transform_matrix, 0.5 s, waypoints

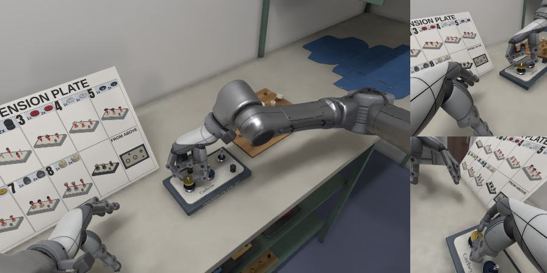R 547 -82 60, -19 24 -95, 82 57 -2, 9, tips 17 34 122, 19 69 124, 7 48 69, -11 45 62. L 532 127 78, -6 -46 -89, -91 40 -15, 104, tips 9 10 133, 25 -112 135, 6 -113 135, -11 -113 131. Base. Camera 189 160 601, 56 -47 -68, -67 -74 -4
right matrix: -0.539 0.820 -0.192 0.547 0.785 0.572 0.238 -0.082 0.305 -0.022 -0.952 0.060; gripper: 0.009; thumb: 0.017 0.034 0.122; index: 0.019 0.069 0.124; middle: 0.007 0.048 0.069; ring: -0.011 0.045 0.062
left matrix: -0.421 -0.905 -0.058 0.532 -0.796 0.399 -0.455 0.127 0.435 -0.145 -0.889 0.078; gripper: 0.104; thumb: 0.009 0.010 0.133; index: 0.025 -0.112 0.135; middle: 0.006 -0.113 0.135; ring: -0.011 -0.113 0.131
base: 0.000 0.000 0.000

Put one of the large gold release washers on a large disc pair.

right matrix: -0.540 0.820 -0.191 0.548 0.785 0.572 0.239 -0.083 0.305 -0.021 -0.952 0.048; gripper: 0.000; thumb: 0.017 0.038 0.121; index: 0.019 0.063 0.122
left matrix: -0.421 -0.905 -0.058 0.532 -0.797 0.399 -0.454 0.128 0.434 -0.144 -0.889 0.078
